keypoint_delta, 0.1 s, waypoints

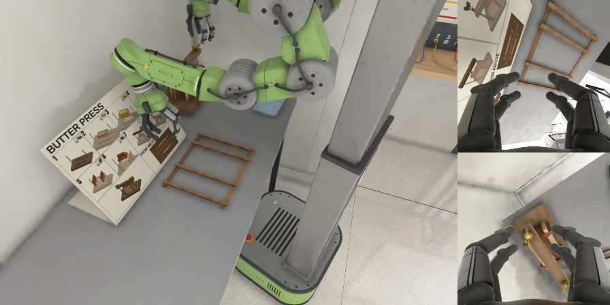R -114 605 1219, -1 100 0, 63 1 -78, 59, tips 18 -38 146, 18 37 147, -18 37 146, -18 -37 147. L -194 659 694, 26 96 -10, 97 -26 -2, 46, tips 18 30 146, 18 -31 147, -18 -31 146, -18 31 146. Base. Camera 819, 0 74 68, 100 0 0

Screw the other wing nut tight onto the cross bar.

R568495509503502505501500492t500500500i500501500m500501500r500499500 L501500500503499499494500501t500500500i500499499m500499500r500500500 B500500500
